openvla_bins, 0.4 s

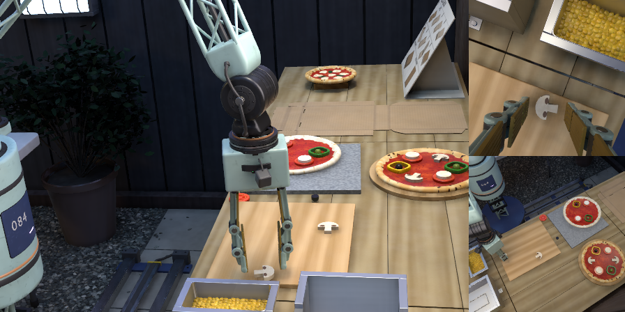R 56 197 1393, 8 92 38, -100 9 1, 63. Camera 780, -8 -92 -39

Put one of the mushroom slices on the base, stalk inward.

129 138 134 128 128 128 91
